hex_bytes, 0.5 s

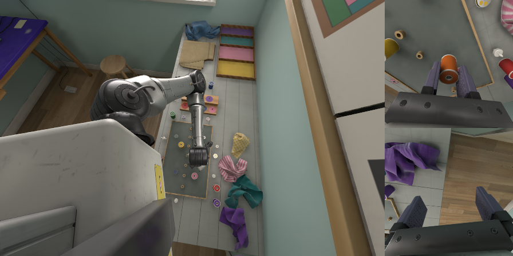R 194 666 -345, 0 100 0, 20 0 -98, 94. L 25 724 84, 1 100 0, 64 0 -76, 32. Head 79 69. Camera 815, 0 93 36, 100 0 0

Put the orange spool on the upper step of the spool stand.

80080080080080080000087776479780D7EB82DC2A800800
